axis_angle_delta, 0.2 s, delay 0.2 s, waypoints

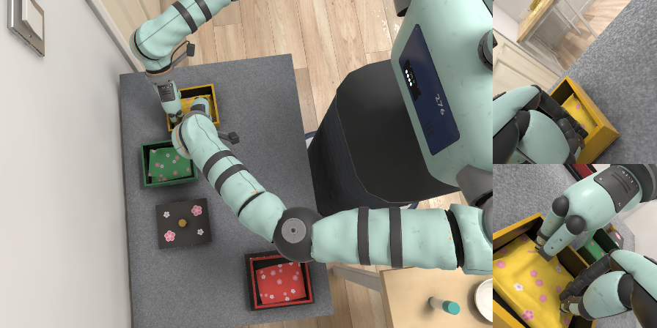R 546 -191 20, 0 0 -100, 7 100 0, 0, tips 12 36 105, 18 42 105, 3 41 105. L 484 -157 22, 0 0 -100, 7 100 0, 0, tips 18 -37 67, 15 -40 104, 5 -37 63. Base. Camera 440 169 918, -3 -21 -98, -97 23 -2

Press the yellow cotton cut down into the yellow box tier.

right position: 0.0 0.0 -0.1; rotation: -0.23 0.09 -0.97 0.5; thumb: 0.1 0.4 -0.1; index: -0.1 -0.4 -0.2; middle: 0.0 -0.1 -0.1
left position: -0.3 0.0 -0.1; rotation: -0.98 0.12 0.17 0.6; thumb: 0.2 -0.1 0.0; index: 0.0 0.0 0.0; middle: 0.0 0.0 0.1
base: 0.0 0.1 0.0
